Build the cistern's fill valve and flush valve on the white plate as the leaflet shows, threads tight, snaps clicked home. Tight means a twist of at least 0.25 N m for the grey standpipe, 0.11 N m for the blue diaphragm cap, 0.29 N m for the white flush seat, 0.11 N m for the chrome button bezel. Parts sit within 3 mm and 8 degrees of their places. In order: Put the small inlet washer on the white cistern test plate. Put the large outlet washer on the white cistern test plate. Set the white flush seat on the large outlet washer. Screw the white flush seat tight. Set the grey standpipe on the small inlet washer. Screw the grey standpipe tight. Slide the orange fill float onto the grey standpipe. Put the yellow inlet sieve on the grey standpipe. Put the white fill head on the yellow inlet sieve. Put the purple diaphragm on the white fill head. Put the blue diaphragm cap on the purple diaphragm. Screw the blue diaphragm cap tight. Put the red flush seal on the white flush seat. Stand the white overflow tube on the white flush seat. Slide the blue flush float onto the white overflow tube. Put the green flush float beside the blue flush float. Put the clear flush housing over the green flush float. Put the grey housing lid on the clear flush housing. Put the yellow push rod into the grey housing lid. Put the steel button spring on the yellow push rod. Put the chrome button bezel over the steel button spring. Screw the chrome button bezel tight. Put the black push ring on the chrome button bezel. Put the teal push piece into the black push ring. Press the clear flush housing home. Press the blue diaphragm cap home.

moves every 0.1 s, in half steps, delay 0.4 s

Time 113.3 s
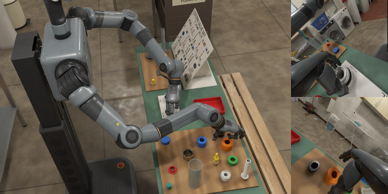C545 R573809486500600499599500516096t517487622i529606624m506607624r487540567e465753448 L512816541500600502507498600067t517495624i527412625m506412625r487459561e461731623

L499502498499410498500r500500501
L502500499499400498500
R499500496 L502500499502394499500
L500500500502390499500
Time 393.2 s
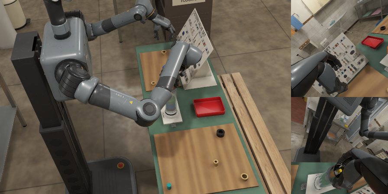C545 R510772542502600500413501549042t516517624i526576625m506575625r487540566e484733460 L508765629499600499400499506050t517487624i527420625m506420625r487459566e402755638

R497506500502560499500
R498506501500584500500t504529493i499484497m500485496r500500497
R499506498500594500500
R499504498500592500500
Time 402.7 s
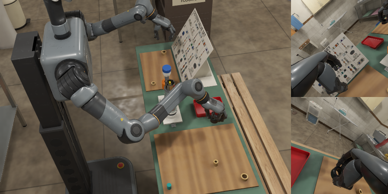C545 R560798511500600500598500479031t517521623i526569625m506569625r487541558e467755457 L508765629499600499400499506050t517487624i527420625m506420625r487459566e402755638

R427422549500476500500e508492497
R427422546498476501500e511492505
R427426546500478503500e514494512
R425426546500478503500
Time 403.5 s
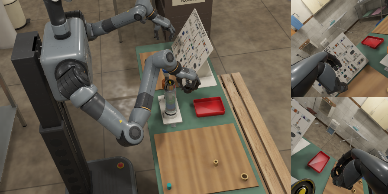C545 R529766531500600499599500512031t517522623i526569625m506569625r486543556e466754453 L508765629499600499400499506050t517487624i527420625m506420625r487459566e402755638

R472526522501486502500
R489526508
hold
hold
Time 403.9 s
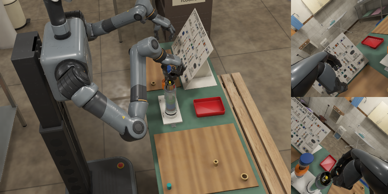C545 R513755541501600499596500528031t517522623i526569625m506569625r486543556e469754459 L508765629499600499400499506050t517487624i527420625m506420625r487459566e402755638

hold
R500512500498500501500
R500524497
R500524497
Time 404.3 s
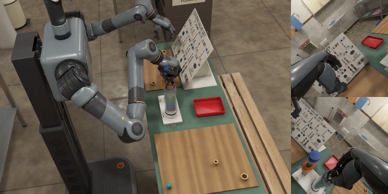C545 R511759543500600499595500532031t517522623i526569625m506569625r486543556e468756458 L508765629499600499400499506050t517487624i527420625m506420625r487459566e402755638

R500518497
R499516498
R500516500
R500514500
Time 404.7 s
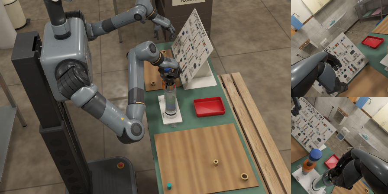C545 R511762543500600498595501532031t517522623i526569625m506569625r486543556e467756458 L508765629499600499400499506050t517487624i527420625m506420625r487459566e402755638

R499514498
hold
hold
R500502500
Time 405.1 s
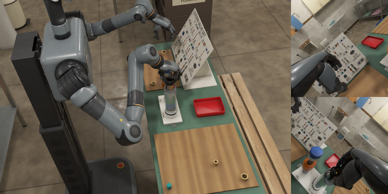C545 R511766542500600498595501532031t517522623i526569625m506569625r486543556e465757456 L508765629499600499400499506050t517487624i527420625m506420625r487459566e402755638

hold
Rt501510499i500494499m500495499
Rt500503500i500498500m500498500
Rt500499500i500501500m500501500
Ri500501500m500502500
Rt500499500i500502500m500503500
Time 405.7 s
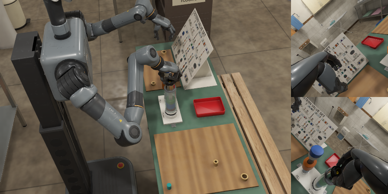C545 R511767542500600499595501532031t517522623i526569625m506569624r486543556e464757456 L508765629499600499400499506050t517487624i527420625m506420625r487459566e402755638

Rt500498500i500503500m500503500
Rt500495500i501507500m500508501r500499502
Rt500490500i501512500m500515501r500499505
Rm500517501r500498506
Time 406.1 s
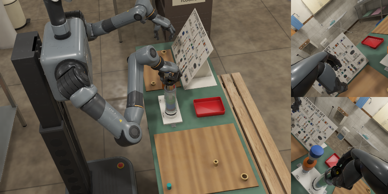C545 R511767542500600499595501532034t517520624i526571625m506570624r486543556e464757456 L508765629499600499400499506050t517487624i527420625m506420625r487459566e402755638

Rm500515500r500498506
Rm500510500r500499505
Rm500500499r500500504
R500496500m500495500
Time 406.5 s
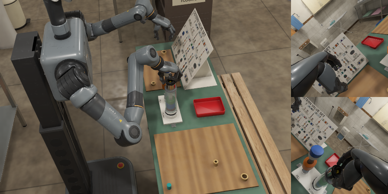C545 R511767542500600499595501532045t517515624i526578625m506576624r487542558e464757456 L508765629499600499400499506050t517487624i527420625m506420625r487459566e402755638

R501480494e510490498
R506466484m500496501
R517484454500504500500
R526514423500508500500m500499500
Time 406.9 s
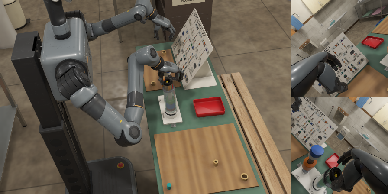C545 R511767542500600498595501532061t517509624i527584625m506589624r487540566e464758456 L508765629499600499400499506050t517487624i527420625m506420625r487459566e402755638

R530536403500508500500
R532544399500508500500
R528546400500510500500
R522544402500510500500
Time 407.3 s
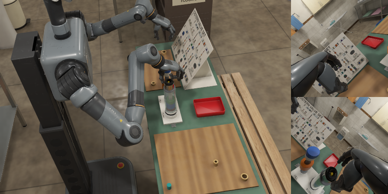C545 R512763538500600498595501531059t517509624i527584625m506585625r487540566e465756453 L508765630499600499400499506050t517487624i527420625m506420625r487459566e402755638

R515544399499508498500e435482431
R512544399499508498500
R505544399500510500500
R498544399500510500500
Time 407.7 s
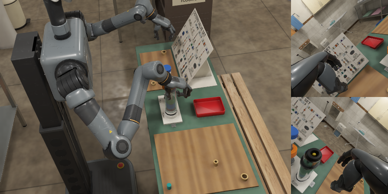C545 R519772517499600499597501525058t517509624i527584625m506584625r487541566e453756437 L508765629499600499400499506050t517487624i527420625m506420625r487459566e402755638

R490542402500510500500
R485540403499508498500
R481542403497508500500
R477542404498510501500
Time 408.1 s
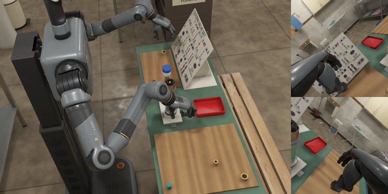C545 R521783492499600499598501517058t517509624i527584625m506584624r487541566e434751422 L508765629499600499400499506050t517487624i527420625m506420625r487459566e402755638

R469542404500510500500
R463544402500510500500e423464481
R458542402500508500500
R458542405499508498500
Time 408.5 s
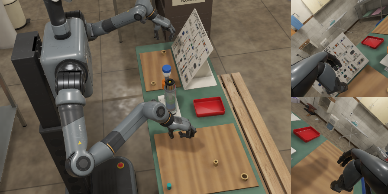C545 R518790474500600498599501512058t517509624i527584625m506584624r487541566e422747416 L508765629499600499400499506050t517487624i527420625m506420625r487459566e402755638

R461544413497510500500
R468546423498508501500
R476546441500506500500
R485540464500506500500
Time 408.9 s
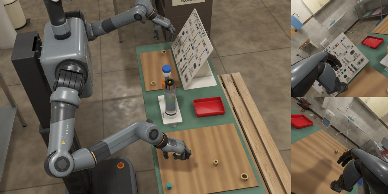C545 R509800450499600499600501505058t517509624i527584625m506584624r487541566e401738412 L508765629499600499400499506050t517487624i527420625m506420625r487459566e402755638

R491524484
R498508497
hold
hold
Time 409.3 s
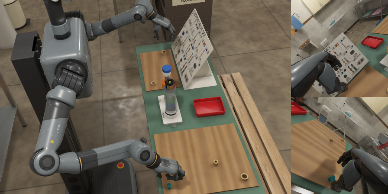C545 R503810435499600499600501499058t517509624i527584625m506584624r487541566e394737413 L508765629499600499400499506050t517487624i527420625m506420625r487459566e402755638

hold
R501522502t500502500i500498500m500497500
R501542502t500508500i500496500m500495500
R501542502t500509500m500495500
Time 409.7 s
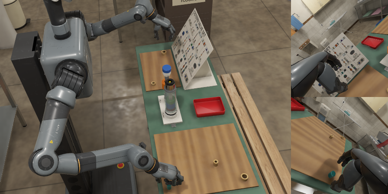C545 R502812434499600499600501498058t517509624i527584625m506584624r487541566e394738413 L508765629499600499400499506050t517487624i527420625m506420625r487459566e402755638

R501532502t500504500i500496500m500495500
R500518500t500503500i500495500m500495500
Rt500501500i500499500m500499500
Rt500506499i500497499m500498499r500500499
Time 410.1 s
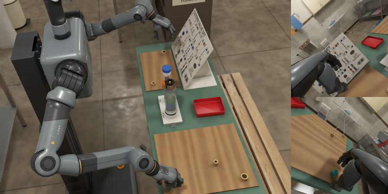C545 R502819435499600499600501498049t517515624i527581625m506580625r487541566e395742416 L508765629499600499400499506050t517487624i527420625m506420625r487459566e402755638

Rt500500499m500499500r500500501
Rt500503500i500496500m500497500r500500499
Rt500503500i500496500m500496500r500500501
Ri500496500m500495500
Rt500504500i500495500m500496500
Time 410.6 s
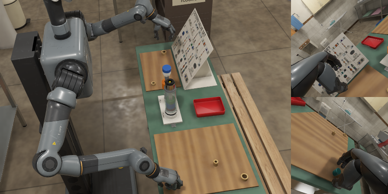C545 R502821434499600498600501498040t517520623i526576624m506576624r487541566e395743416 L508765629499600499400499506050t517487624i527420625m506420625r487459566e402755638

Rt500503500i500496500m500496500
Rt500503500i500496500m500496500
Rt500503500i500495500m500496500
Rt500503500m500496500
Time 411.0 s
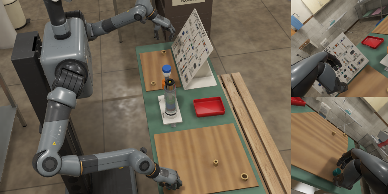C545 R502821435499600499600501498032t517522623i526571624m506571624r487540567e395743416 L508765629499600499400499506050t517487624i527420625m506420625r487459566e402755638

Rt500504500i500496500m500496500
Rt500504500i500495500m500496500
Rt500504500m500496500
Rt500504500i500495500m500496500
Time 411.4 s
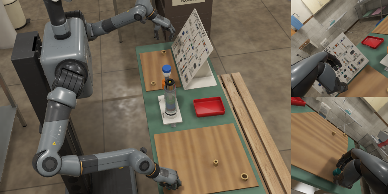C545 R502821435499600499600501498024t517526623i525566625m506566624r487541567e395743416 L508765629499600499400499506050t517487624i527420625m506420625r487459566e402755638

Rt500504500i500495500m500496500
Rt500499500i500500499m500496500
Ri500501500m500495500
Rt500504499i500497499m500500499
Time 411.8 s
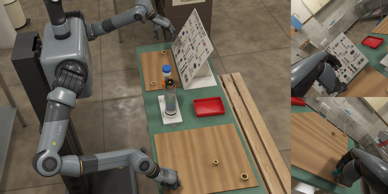C545 R502821435499600499600501498016t517529624i525562625m506562624r487541567e395743416 L508765629499600499400499506050t517487624i527420625m506420625r487459566e402755638

Rt501510498i499494499m500499499r500500498
Rm500500499r500500497
Rm500498499
R500498500r500500497
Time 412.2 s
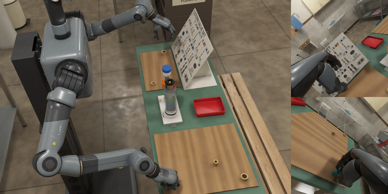C545 R502821435499600499600501498015t517528624i525561625m506558625r487541567e395743416 L508765629499600499400499506050t517487624i527420625m506420625r487459566e402755638

R500482500t501508498r500500497
R501464502
R508446514500496500500r500500497
R516432533500494500500e517470479
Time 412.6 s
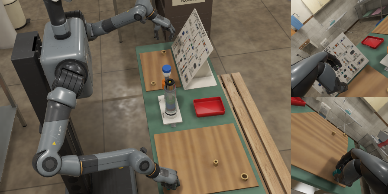C545 R502821435499600499600501498012t517531624i525561625m506559624r487541564e395743416 L508765629499600499400499506050t517487624i527420625m506420625r487459566e402755638

R525430553500494500500e531480481
R534434569500492500500i499494498r500501497
R539442580500492500500t501509498m500497499
R543448585500492500500t501510498i499493498
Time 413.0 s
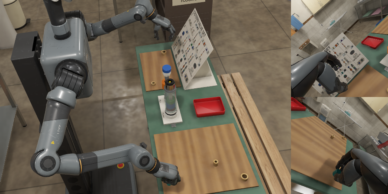C545 R504810438499600499600501500012t517531624i525561625m506559624r487541560e396738413 L508765629499600499400500506050t517487624i527420625m506420625r487459566e402755638

R540450589501492502500t502511497m500496499r500501499
R534452594501490502500r500501499
R530452599500490500500r500501499
R526452599500492500500m500496498
